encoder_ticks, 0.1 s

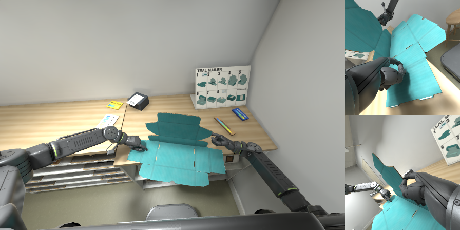R joints -4 41 -10 83 139 -68 -29, 397 -214 975, -28 95 -9, 94 29 17, 0, tips 28 65 79, 25 93 101, 4 33 54, -9 32 49, -19 32 46. L joints 57 53 -92 89 110 -40 -70, 445 186 867, 0 -3 -100, -9 100 -3, 0, tips 28 -66 80, 24 -93 102, 5 -34 54, -8 -31 49, -18 -32 45. Torso joints 842. Base. Head -3 48. Camera 130 -4 1511, 67 -3 -74, -5 -100 0
2003,2514,1929,2993,3633,1273,1719,0,28,65,79,25,93,101,4,33,54,-9,32,49,-19,32,46,2695,2650,1002,3066,3299,1595,1252,0,28,-66,80,24,-93,102,5,-34,54,-8,-31,49,-18,-32,45,842,0,0,2048,2014,2594

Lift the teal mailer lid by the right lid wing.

2020,2521,1914,2974,3622,1207,1614,0,28,66,79,24,90,102,4,33,54,-9,32,50,-18,31,46,2701,2643,987,3064,3273,1600,1275,0,28,-65,79,23,-85,104,5,-34,54,-9,-31,50,-18,-32,45,841,0,0,2048,2012,2594
